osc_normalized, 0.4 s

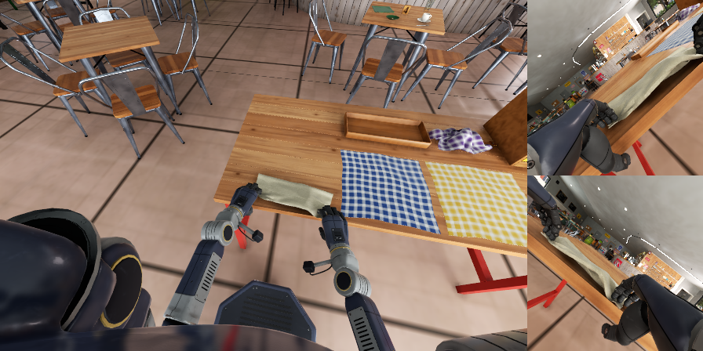R 413 -133 -4, 57 12 -82, 80 17 58, 46, tips 15 16 125, 21 78 126, 4 78 125, -13 78 122, -28 80 109. L 439 119 -2, 42 -8 -91, -89 19 -42, 63, tips 15 -8 124, 21 -86 125, 3 -86 125, -13 -86 122, -28 -89 109. Base. Head 12 54. Camera 102 14 661, 57 12 -81, 20 -98 0

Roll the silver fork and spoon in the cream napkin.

[0.001, -0.001, 0.002, 0.000, 0.000, 0.000, 0.09, 0.002, 0.019, -0.003, 0.000, -0.014, -0.004, 0.000, 0.000, 0.000, 0.000, -0.024, 0.000, -0.001, -0.029, 0.000, -0.002, -0.001, -0.002, -0.005, -0.014, 0.002, -0.22, 0.000, -0.020, 0.000, 0.000, 0.012, 0.000, 0.004, 0.009, 0.002, 0.000, 0.023, 0.000, -0.001, 0.019, -0.001, 0.000, 0.000, 0.000, 0.000, 0.000]
